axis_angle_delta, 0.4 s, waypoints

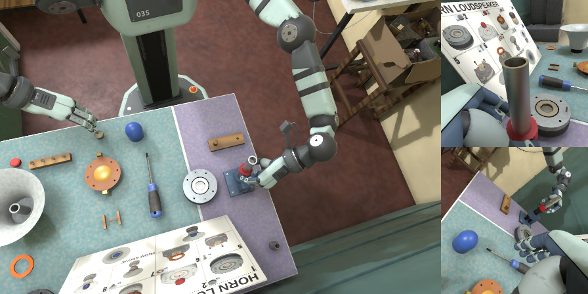R 335 -282 199, 0 0 -100, 48 88 0, 81, tips 13 -10 103, 18 89 104, 3 89 105, -11 90 102. L 592 80 124, -52 -43 -74, -64 77 0, 19, tips 13 -16 105, 13 -58 105, 6 -38 53, -9 -36 47. Base. Camera 713 -121 807, -28 22 -93, 38 92 10

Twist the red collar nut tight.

right position: 0.1 0.0 0.0
left position: 0.0 0.0 0.0; rotation: 0.51 0.07 -0.86 0.2; gripper: 0.4; thumb: -0.3 -1.9 -0.5; index: 0.2 1.7 -0.5; middle: 0.0 0.0 0.0; ring: 0.0 0.0 0.0
base: 0.0 0.0 0.0
